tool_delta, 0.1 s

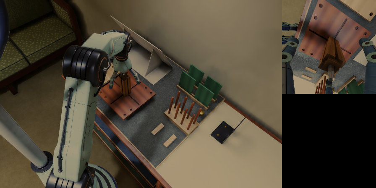R -90 853 668, -2 100 -4, 73 5 68, 142, tips 0 -82 147, 70 41 146, -71 41 147. Base. Camera 1876, 0 83 56, 100 0 0

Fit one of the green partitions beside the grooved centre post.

R500500499t500503500i497499500m502499500 B500500500
